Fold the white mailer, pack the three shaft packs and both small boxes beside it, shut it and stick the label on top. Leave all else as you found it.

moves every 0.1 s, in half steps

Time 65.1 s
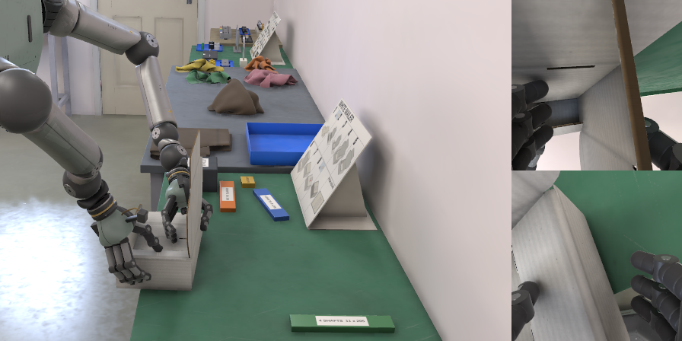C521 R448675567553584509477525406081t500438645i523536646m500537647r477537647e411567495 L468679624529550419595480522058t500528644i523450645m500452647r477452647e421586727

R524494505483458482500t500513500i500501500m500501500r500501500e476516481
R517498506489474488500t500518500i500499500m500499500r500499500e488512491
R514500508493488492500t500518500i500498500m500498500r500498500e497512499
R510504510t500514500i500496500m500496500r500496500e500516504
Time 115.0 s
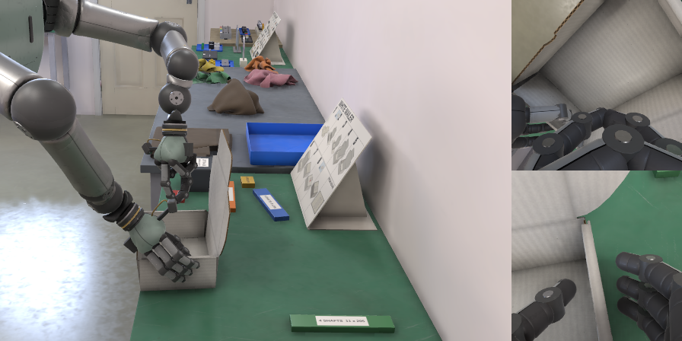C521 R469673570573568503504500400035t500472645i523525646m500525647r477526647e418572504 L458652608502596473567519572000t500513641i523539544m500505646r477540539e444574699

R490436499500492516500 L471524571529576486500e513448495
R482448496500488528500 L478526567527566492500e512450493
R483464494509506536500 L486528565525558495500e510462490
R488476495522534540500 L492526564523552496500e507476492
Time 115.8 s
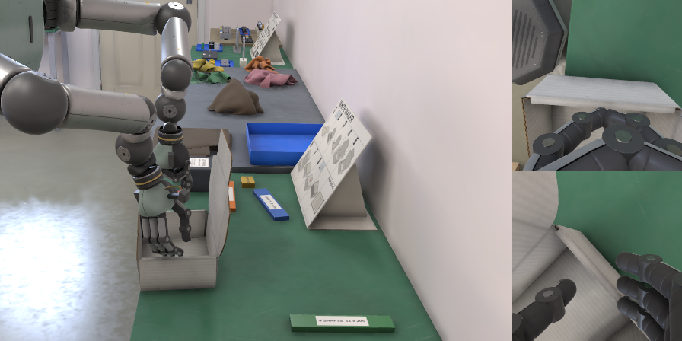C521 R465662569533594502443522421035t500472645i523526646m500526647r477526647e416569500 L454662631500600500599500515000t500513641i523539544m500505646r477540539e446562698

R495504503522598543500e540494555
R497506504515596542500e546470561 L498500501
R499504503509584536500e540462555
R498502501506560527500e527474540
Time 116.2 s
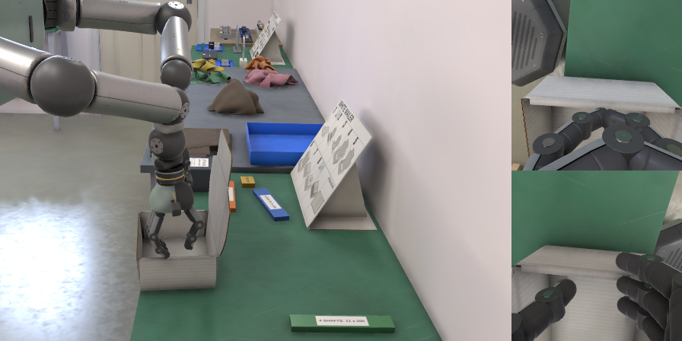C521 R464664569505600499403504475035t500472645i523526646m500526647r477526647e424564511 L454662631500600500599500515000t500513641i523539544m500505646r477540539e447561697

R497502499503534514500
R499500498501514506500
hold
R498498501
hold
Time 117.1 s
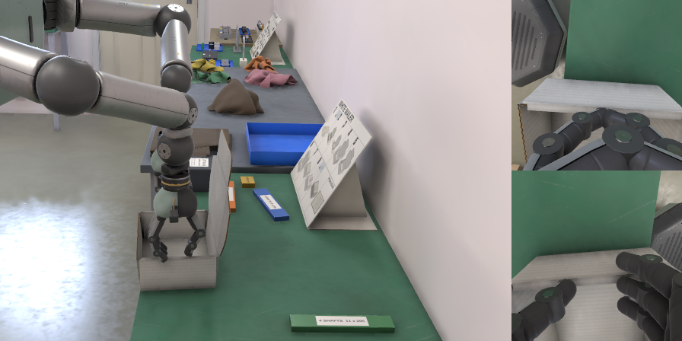C521 R464667569500600500401500485035t500473644i523526646m500526646r477526647e426565514 L454665631500600500599500515000t500513641i523539544m500505646r477540539e446563697

R497518499 L498518501
R496522497t500499501 L498514501
R496524497 L500516500
hold
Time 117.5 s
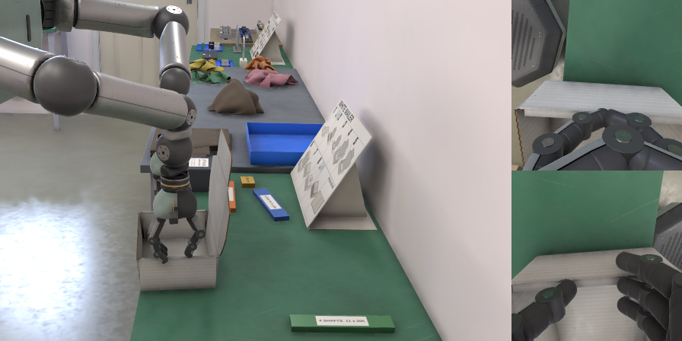C521 R464667569501600500401501485035t500473644i523526646m500526645r477526647e426565514 L453667631501600499599499515000t500514641i523539544m500506645r477540539e446564697

Rm500500502
hold
hold
Rt500498502m500500503
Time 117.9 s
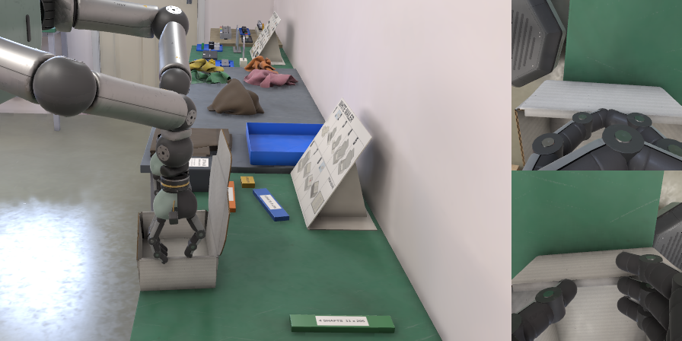C521 R464667569501600500401501485035t500473644i523526646m500526645r477526647e426565514 L453667631501600499599499514000t500515640i523539544m500506645r477540539e446565697

R496518497 L501512502
R496512497 L501508502
R499510498 L506506503
R505510497498504501500m500501502 L516506505501502502500
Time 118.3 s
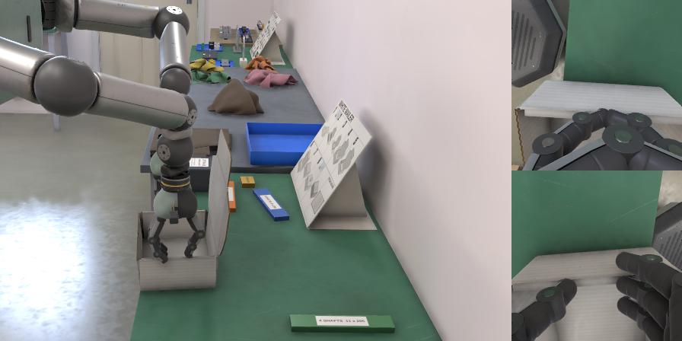C521 R464667569500600500401500485035t500473645i523526646m500525647r477526647e426565514 L454667631500600499599500514000t500515640i523539544m500506645r477540539e446564697

R511510499500506500500m500501502 L530506504501506502500
R519510501499510498500t500497501 L543506503500510500500
R521512500499510498500 L546506504500510500500
R519512501501510497500t500500499m500494500 L539506504500508500500
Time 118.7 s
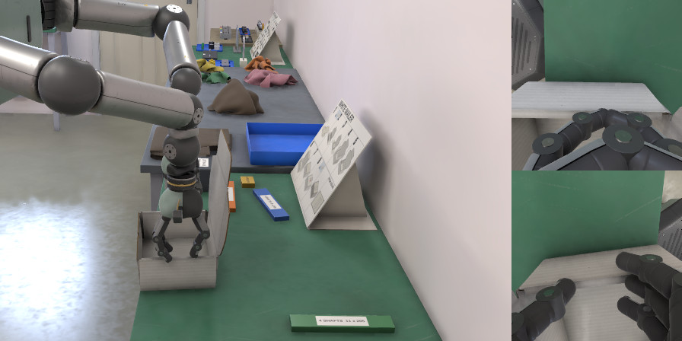C521 R467667569499600499400499491045t500471646i523526646m500534649r477526647e427565517 L461667632500600499600500508000t500515640i523539544m500506645r477540539e447563696

R514512501m500490499 L526506501500506500500
R508512502500504496500m500486498 L514506501
R503508501m500484498 L507502501
R503498501m500484498 L503490501
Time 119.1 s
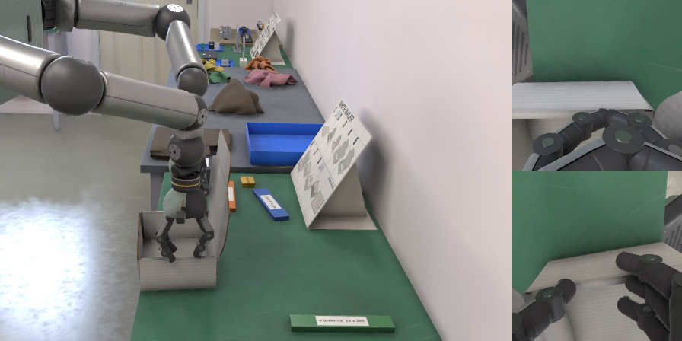C521 R468667569498600500400498494041t500472645i523526646m500531647r477526647e427565517 L465666632500600499600500506000t500515641i523539544m500506645r477540539e447563695

R502484499m500486498 L495474498
R497464499m500495499 L478454498e502470503
R494460501m500504500e503470498 L460450497
R494476501m500506501e504476503 L446460498
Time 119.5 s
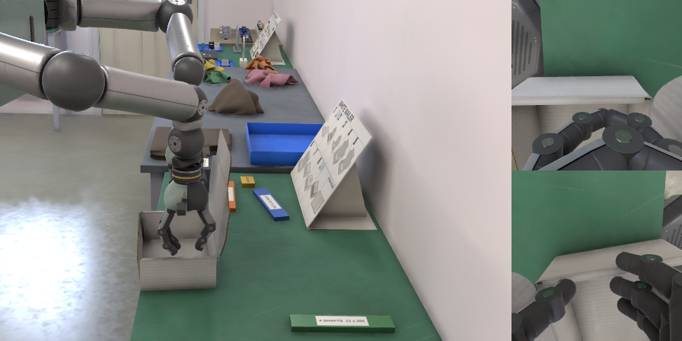C521 R469661569500600500400500495030t500472645i523526646m500520646r477526647e427561516 L461659631500600499600500506000t500515641i523539544m500506645r477540539e447558697

L453478499e502482499
R500500500m500503500 L476492498
Rm500502500
hold
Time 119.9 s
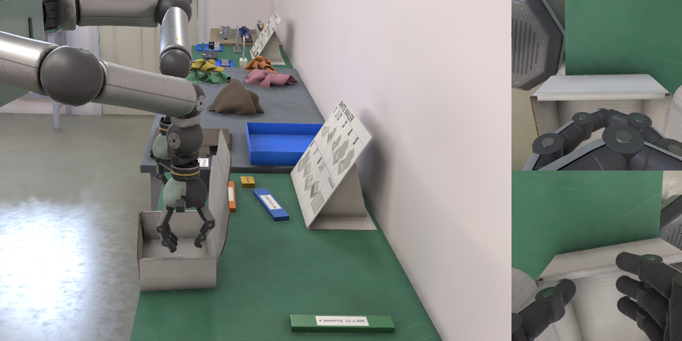C521 R469661569500600500400500495035t500472645i523526646m500525647r477526647e427561516 L455656631500600499600500506000t500515641i523539544m500506645r477540539e447555698

hold
Li500484483m500512380r500476483
Lt500498505i500500508m500537413r500499507
Lt500524510i500500555m500539458r500503553
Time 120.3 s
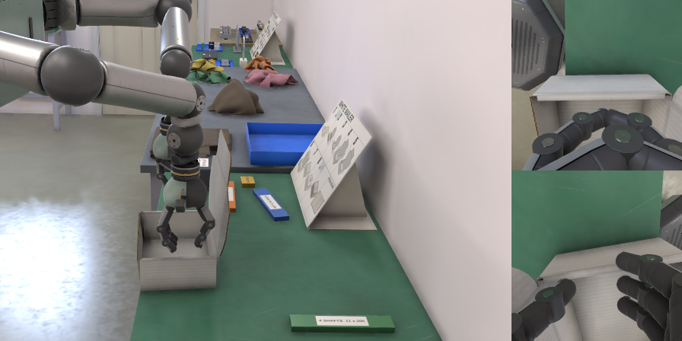C521 R469661569500600500400500495036t500472645i523526646m500526647r477526647e427561516 L455656631500600499600500506000t500515641i523540546m500506645r477541541e447555698

L498500501t500552507i500463597m500505495r500470596
Lt500548501i500399596m500442513r500410603
Lt500535496i500385559m500396525r500381566
Lt500522494
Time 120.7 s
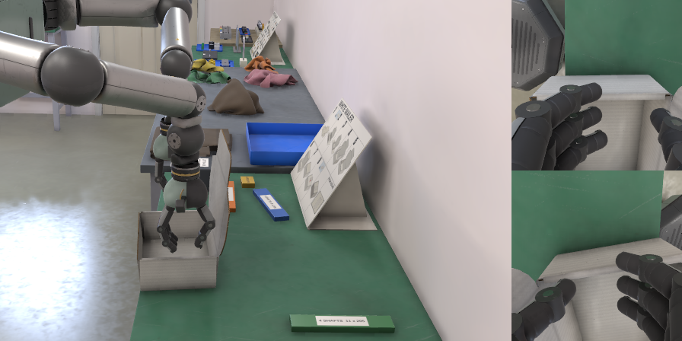C521 R469661569500600500400500495036t500472645i523526646m500526647r477526647e427561516 L455656631500600499600500506070t500564649i523472653m500477653r477481652e447555698

Li500457495m500452495
Lt500506498i500482495m500481494r500480494
R497498495500498500500 L497500495
R495492487 L495500482500498500500i500496498
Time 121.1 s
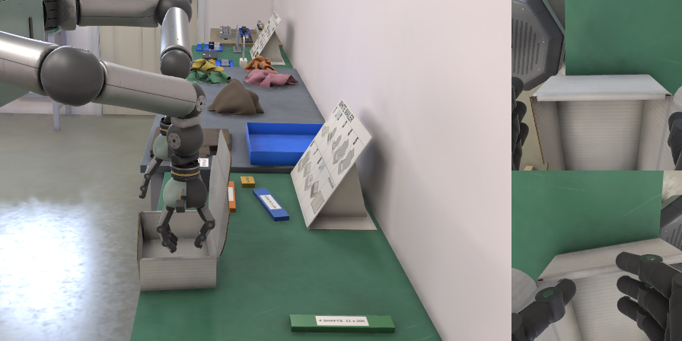C521 R469661569500600499400500494036t500472645i523526646m500526647r477526647e427561515 L455656631500600499600500506126t500576645i523427648m500428648r477428647e447555698

R491486471500496500500 L488502463502496499500
R486476451500494500500 L483506436502492499500
R483470436500492500500e477470455 L480512419500490500500
R482468432500490500500e475456455 L481518417500492500500
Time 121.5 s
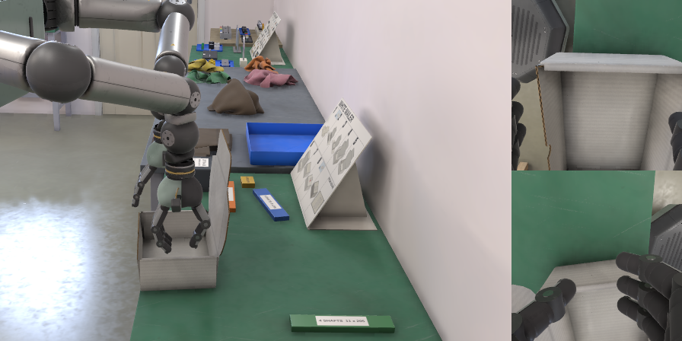C521 R467656559500600499401500490036t500472645i523526646m500526647r477526647e423556507 L452658619500600500599500511126t500576645i523426647m500426647r477426647e450558686

R483474441500492500500e476460461 L487530427500494500500
R487482461500494500500e482482471 L495542446499494498500
R494488481 L504552459
R497494495 L511556471
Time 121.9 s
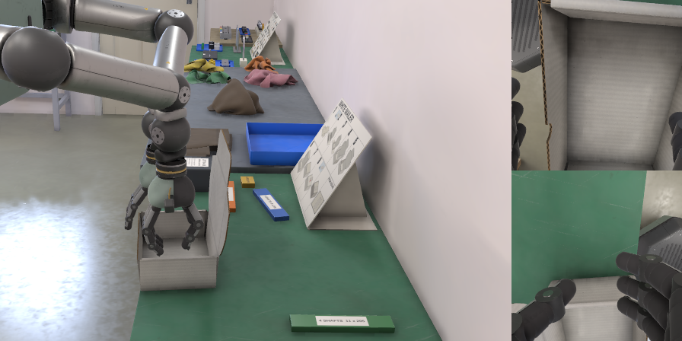C521 R464652549500600500401500485036t500472645i523526646m500526647r477526647e418551501 L451667605500600500599500515126t500576645i523426646m500426647r477426647e450565672

L515544482
L516522496
L517506502500502500500
L521498504500506500500
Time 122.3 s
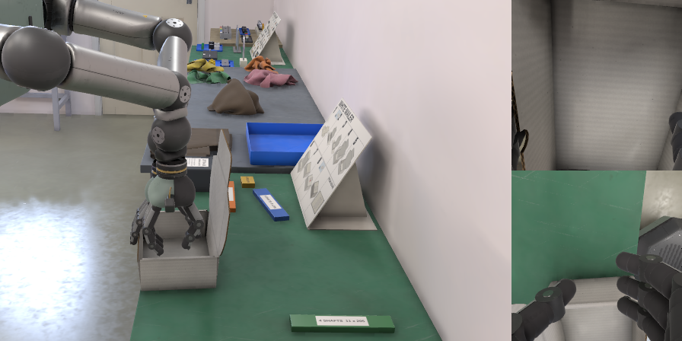C521 R464652549500600499401500485036t500472645i523526646m500526647r477526647e418551500 L455673603500600500599500515126t500576645i523426646m500426647r477426647e450568668

L525498504499508498500
L529498507499508498500
L527498508500510500500
L524498505500508500500
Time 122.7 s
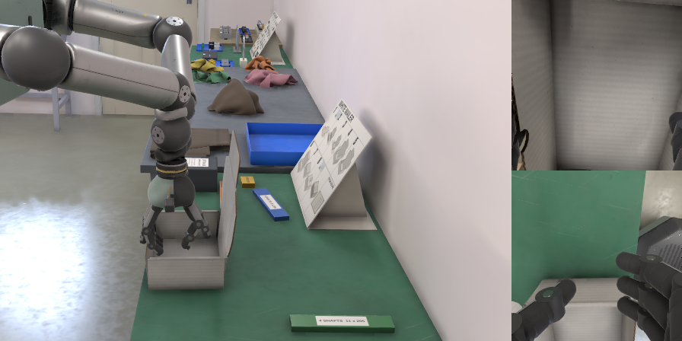C521 R464652549500600499401500485036t500472645i523526646m500526647r477526647e418551500 L461673604500600500600500508126t500576645i523426646m500425647r477426647e450567668

L511490503
L493470504499502498500
L483446507
L484426516
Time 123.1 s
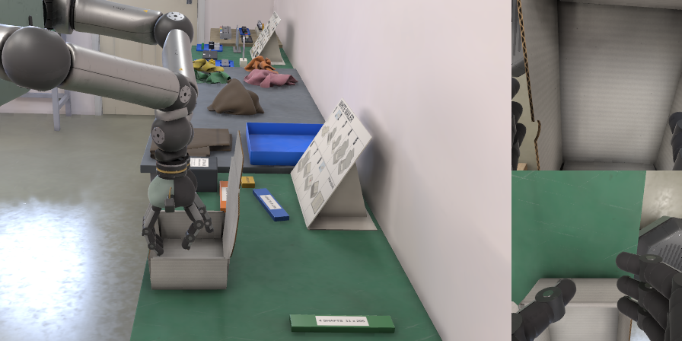C521 R464652549500600499401500485036t500472645i523526646m500526647r477526647e418551500 L461667604501600500600499506126t500576645i523426646m500426647r477426647e450564670

L488424520
L494444517e503458514
L495466512501500502500e502464503
Le501482497
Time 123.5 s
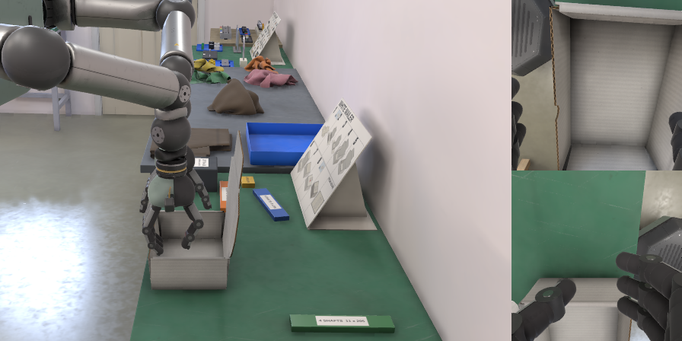C521 R464652549500600499401500485036t500472645i523526646m500526647r477526647e418551500 L460655608501600500600499506126t500576645i523426646m500426647r477426647e451554675

L498496501
hold
hold
hold
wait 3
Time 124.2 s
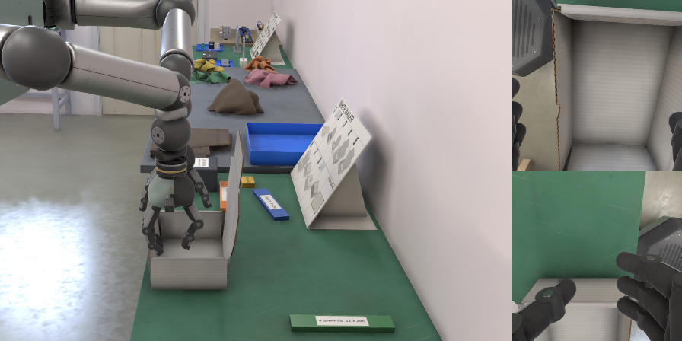C521 R464652549500600499401500485036t500472645i523526646m500526647r477526647e418551500 L460654608500600500600500506126t500576645i523426646m500426647r477426647e451554674

R510498494500486500500t500497500i500504500m500503500r500504500 L496498518t500497500i500504500m500504500r500503500
R525502484500470500500t500494500i500507500m500507500r500507500 L497496540t500493500i500507500m500507500r500506500
R547506469500446500500t500490500i500510500m500510500r500510500 L498494574t500490500i500510500m500510500r500509500
R568510457500424500500t500488500i500511500m500511500r500511500 L498492602500498500500t500489500i500510500m500510500r500510500
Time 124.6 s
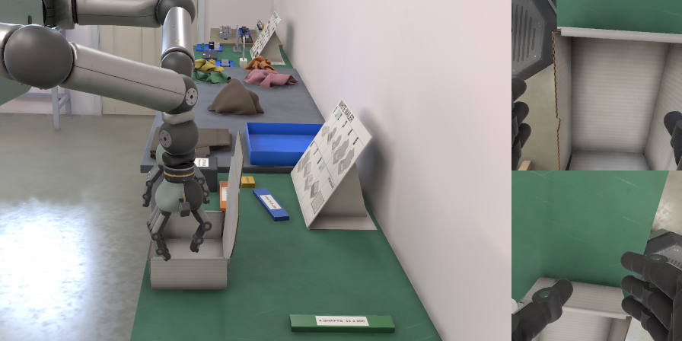C521 R470653545500600500407500463046t500468645i523531646m500531647r477531647e419550502 L459654616500600500600500506119t500570645i523433647m500433647r477432647e450553683

R579510449500410500500t500489500i500511500m500511500r500511500 L499492620t500490500i500511500m500511500r500511500
R583512444500404500500 L497492626t500492500i500511500m500511500r500511500
R582510445499408498500m500504500r500504500 L494492625498498501500t500494500i500511500m500511500r500511500e455486612
R575508449499416498500e536504569 L498490623t500495500i500511500m500511500r500511500e447486601
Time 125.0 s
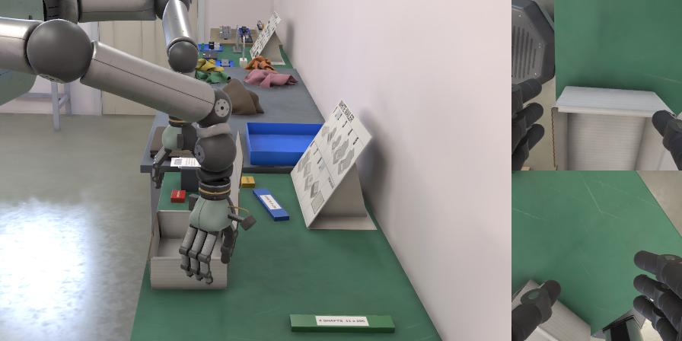C521 R488656533499600500451500413065t500458645i523541646m500541647r477541647e425550511 L460652642500600499600500507096t500560646i523446647m500446647r477445647e443550708

R555504460499434498500e530512561 L509492619t500494499i500512500m500511500r500511500e449490588
R535502476499458498500e516524541 L523498611503498501500t500493499i500505500m500510500r500510500
R512506489499480498500 L542506600t500491499i500505500m500504500r500504500e466500549
L560508590500498500500t500491500i500504500m500504500r500504500e475498530
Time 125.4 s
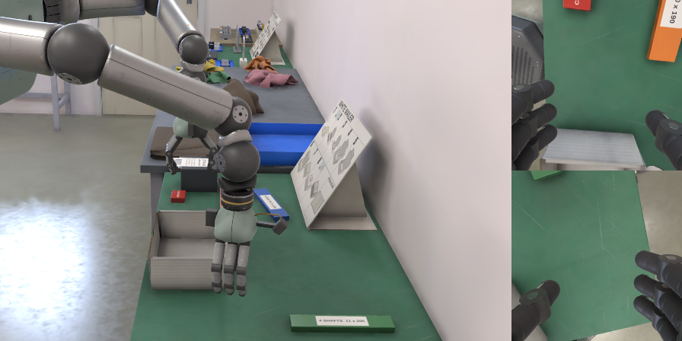C521 R497658527499600500484500401066t500457645i523542646m500541647r477541647e429552520 L465653667500600500600500508078t500553645i523455647m500457647r477457647e432550725

L581506583t500490500e489500513
L585514578t500496500i500504500m500505499r500505499e507506492
L589514574502498499500t500501500i500501500m500501500r500501500e517508481
L586514567t500500499e525508470
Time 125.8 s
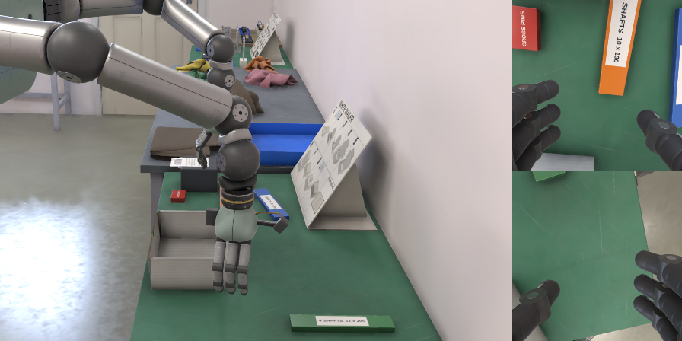C521 R498657527500600500485500401066t500457645i523542646m500541647r477541647e429552519 L484655684500600499600500509068t500546645i523459647m500460646r477460647e432550725

L562512550t500498500i500501500m500499500r500499500
L539502529t500488499i500505499m500505499r500505499
R495498498 L514502513t500499500i500499500m500499500r500499500
Lt500499500i500499500m500499500r500499500
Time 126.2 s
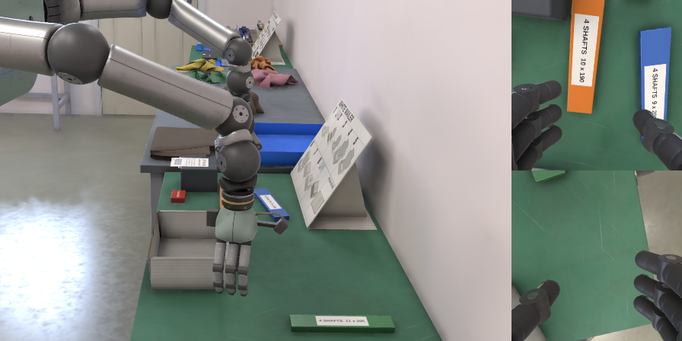C521 R497658527500600500485500401066t500457645i523542646m500541647r477541647e429552519 L494657692500600499600501509062t500541645i523461646m500461646r477461646e434551722

hold
hold
L497498499i500499500m500499500
hold
R495498498
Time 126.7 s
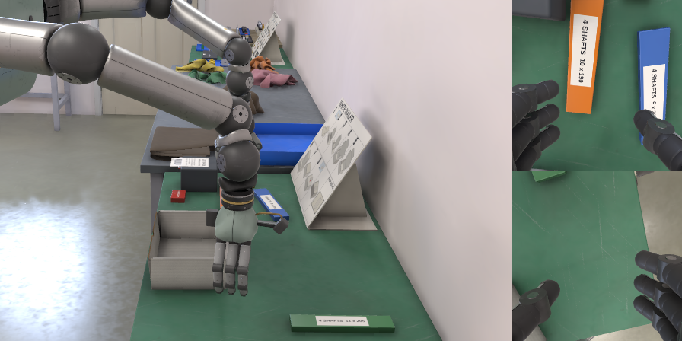C521 R497658527500600500485500401066t500457645i523542646m500541647r477541647e429552519 L494657692500600500600500510066t500543645i523459646m500459647r477459647e434551722

L498496497
R496498497
R496500497
hold
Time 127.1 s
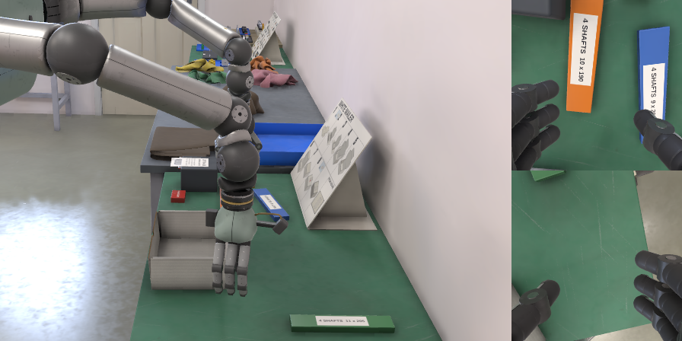C521 R497658527500600500485500401066t500457645i523542646m500541647r477541647e429552519 L494657692500600500600500510066t500543645i523459646m500459647r477459647e435551722

hold
B502499501
B510495507
B520489514
